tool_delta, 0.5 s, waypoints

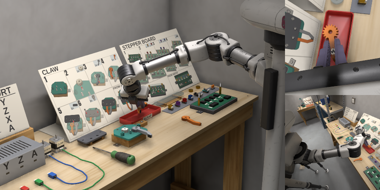R -30 735 1856, 21 79 58, 94 -1 -33, 11. Camera 796, -1 35 94, 100 3 0

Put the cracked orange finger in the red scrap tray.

R493499509500500500490
